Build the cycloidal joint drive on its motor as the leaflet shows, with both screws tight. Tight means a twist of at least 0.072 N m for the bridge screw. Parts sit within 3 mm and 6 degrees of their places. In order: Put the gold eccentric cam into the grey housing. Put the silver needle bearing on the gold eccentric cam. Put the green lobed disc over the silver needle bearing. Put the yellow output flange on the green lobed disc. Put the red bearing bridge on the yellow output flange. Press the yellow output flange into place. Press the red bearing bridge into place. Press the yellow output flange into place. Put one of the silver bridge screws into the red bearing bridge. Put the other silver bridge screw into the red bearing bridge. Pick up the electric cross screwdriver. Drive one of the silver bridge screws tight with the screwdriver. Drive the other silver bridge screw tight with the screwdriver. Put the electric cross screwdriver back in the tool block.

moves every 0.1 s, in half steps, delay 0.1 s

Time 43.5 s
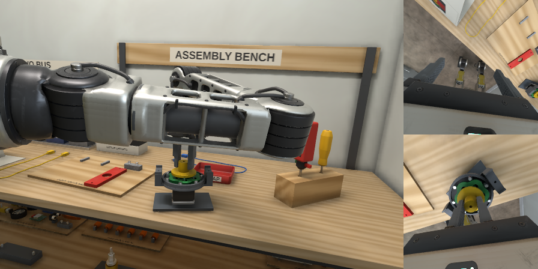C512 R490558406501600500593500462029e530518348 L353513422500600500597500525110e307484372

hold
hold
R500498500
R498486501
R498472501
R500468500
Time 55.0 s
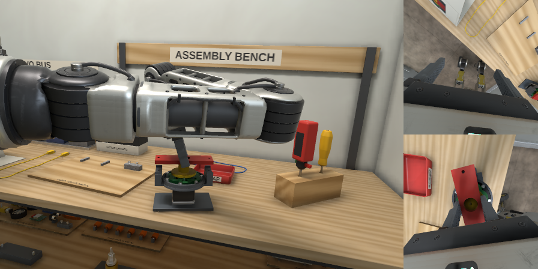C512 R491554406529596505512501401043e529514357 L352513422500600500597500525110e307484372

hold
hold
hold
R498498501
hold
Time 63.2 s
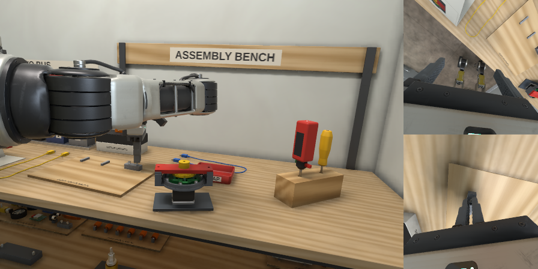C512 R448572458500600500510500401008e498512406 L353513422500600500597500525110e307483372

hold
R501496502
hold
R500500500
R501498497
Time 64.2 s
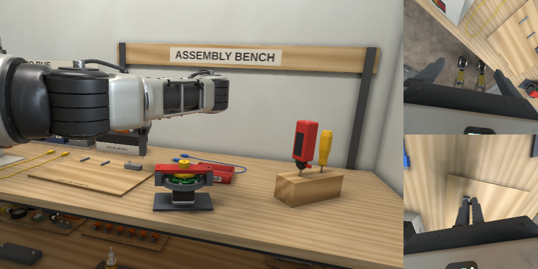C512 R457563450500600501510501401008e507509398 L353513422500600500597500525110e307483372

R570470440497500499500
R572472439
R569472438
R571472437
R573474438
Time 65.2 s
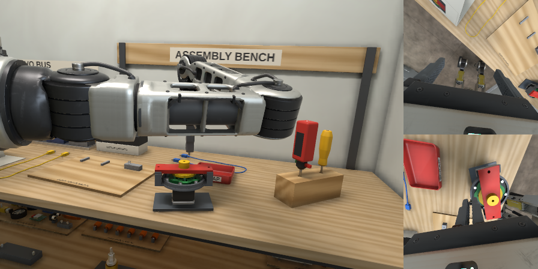C512 R497550416500600500510500401008e529514354 L353514422500600500597500525110e307484372

R557500454
R539510470
R521514484
R510514493
R504510498
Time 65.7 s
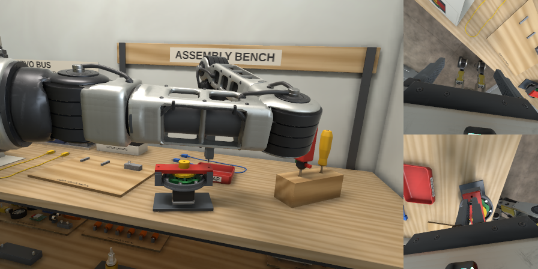C512 R506551408500600500510500401008e530516343 L353513422500600500597500525110e307484372

hold
R500502500
hold
R500500500
hold
R501502502
R500506500
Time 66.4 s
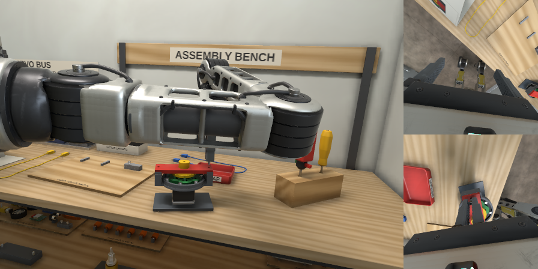C512 R506553408500600500510500401008e530516342 L353513422500600500597500525110e307484372

R500510500
R500512500
R500510500
hold
R501502497
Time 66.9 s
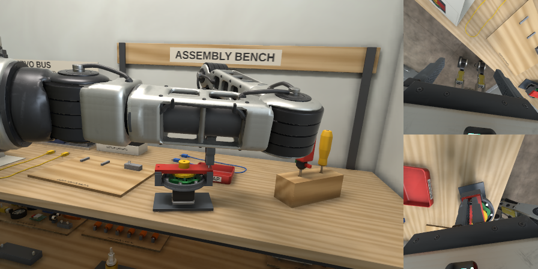C512 R506555408500600500510500401008e530516342 L353513422500600500597500525110e307484372

hold
R500500500
hold
Re500488496
R500506500
R500512500
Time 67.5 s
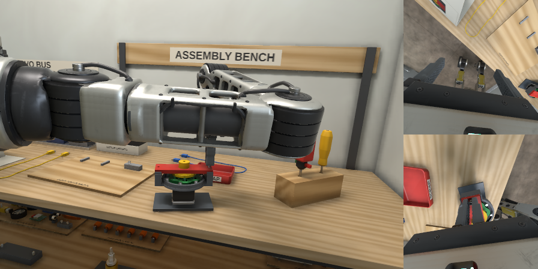C512 R506555408500600500510500401008e530514341 L353513422500600500597500525110e307483373

R501510502
R501502502500500500514
R501500502502500499511
hold
hold
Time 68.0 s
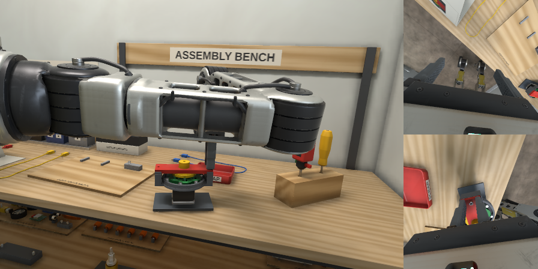C512 R506557408501600500511500401019e530514341 L353513422500600500597500525110e307483372

R500498500
R500492500
R498486501
R498482501
R496480502500500500505
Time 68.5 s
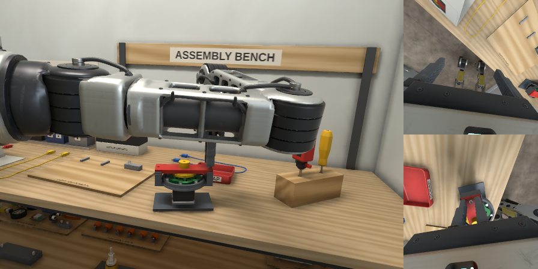C512 R506554408501600500511500401019e530514342 L353513422500600500597500525110e307483372

R486480512499498503500
R470480525
R449484541499496503500
R431488553500494504500
R423496559499492507500
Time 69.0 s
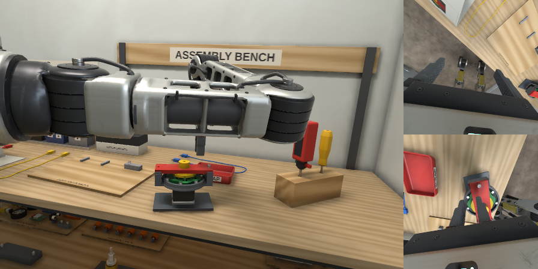C512 R498550415498600499513500401024e530512350 L353513422500600500597500525110e307483373

R419504561499490507503
R419510564499490507500
R419512566500490509500
R420516563498490510500
R421520560498490508500
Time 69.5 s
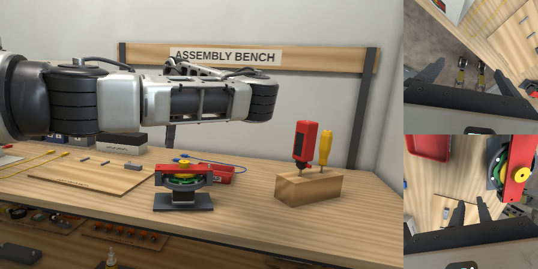C512 R473552434490599497523499403027e521509379 L353513422500600500597500525110e307483372

R423524559499490507500
R424528557500490509504
R424532557500492509500
R425534558499492507497e441504563 Le502500499
R433538556498492505500
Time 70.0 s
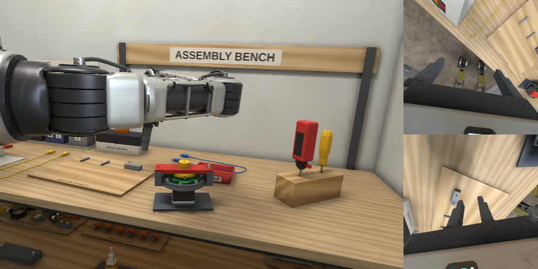C512 R451560451484598494532499405028e507511399 L353513422500600500597500525110e307483372

R441540552500494504500
R456540537500496504500
R472534524502496504500
R489520513
R497506504
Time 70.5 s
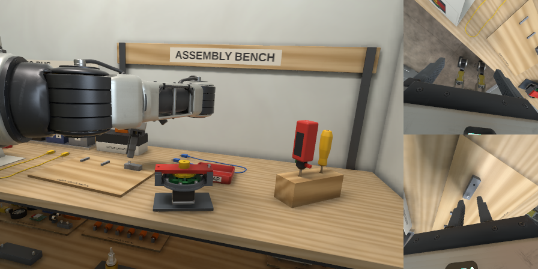C512 R441569460481598493536500407028e496514407 L353513422500600500597500525110e307483372

R500500500500500500500
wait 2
R498512501500500500494
R496524502500500500491
R496526502
R497520499
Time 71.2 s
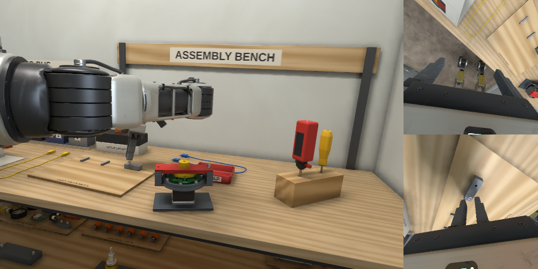C512 R440573460481598492536500407019e495516407 L353513422500600500597500525110e307483372

R499512498
hold
hold
R500500500500500500481
hold
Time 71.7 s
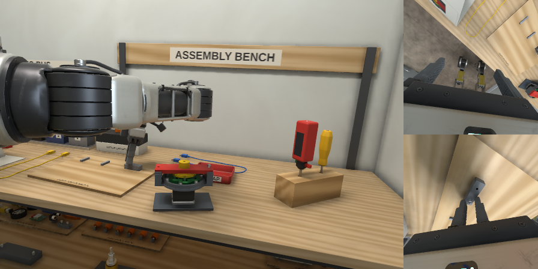C512 R440575460481598493536500407018e495516407 L353513422500600500597500525110e307483372

hold
hold
R498498501
R498490501
R498480501
R498476501
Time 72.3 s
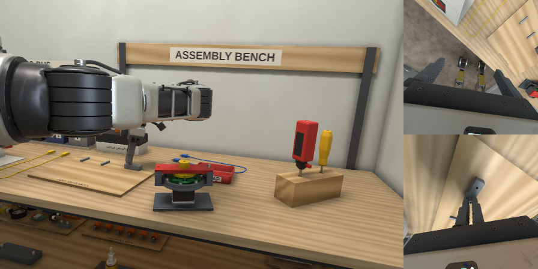C512 R440573460481598493536500407008e495516407 L353513422500600500597500525110e307483372

R500478500
R502486499
hold
hold
hold
R509486486
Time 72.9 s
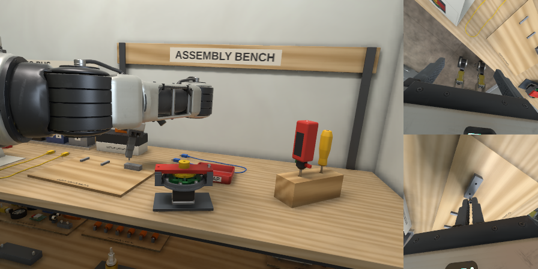C512 R440570460481598493536500407008e495514407 L353513422500600500597500525110e307483372

R518472470
R531462452
R539458438
R544460429
R545462424
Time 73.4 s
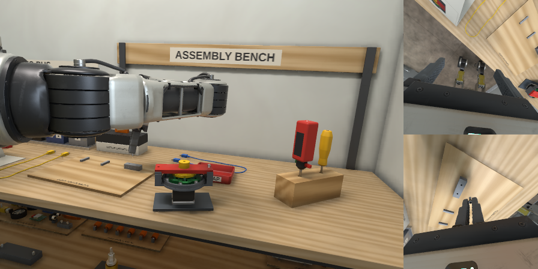C512 R447561448481598493536501407008e508511397 L353513422500600500597500525110e307483372

R546466421
R547472418
R549472417
R550472419
R550476419
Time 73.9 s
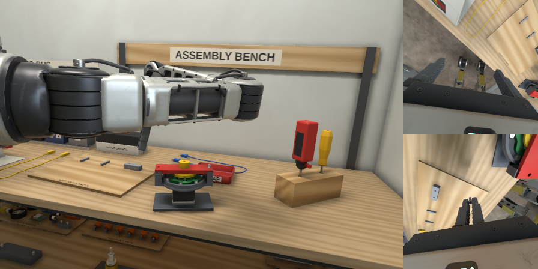C512 R459553428481598493536501407008e520510381 L353513422500600500597500525110e307483372

R548484420
R544492425
R538498435
R527506456e510510447
R515512476
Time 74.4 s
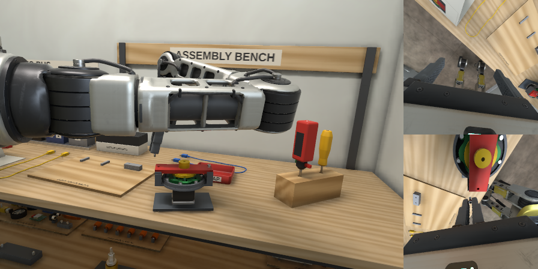C512 R472549406481598493536501407008e529511356 L353513422500600500597500525110e307483372

R507512492
R504510498
hold
R500502500
hold
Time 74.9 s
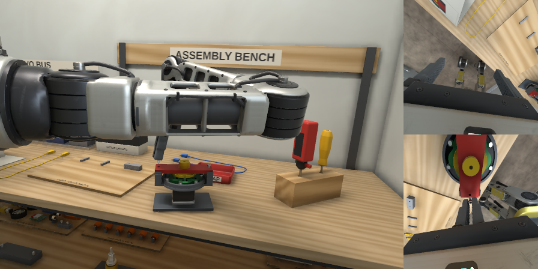C512 R473552404481598493536500407008e529512354 L353513422500600500597500525110e307483372

hold
R500504500
R502508499
R502512499
R500512500
R500510500
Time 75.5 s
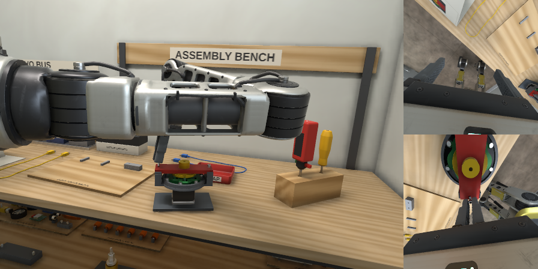C512 R474554404481598493536500407008e529512353 L353513422500600500597500525110e307483372

R502506499
R502504499
hold
hold
hold
R500506500
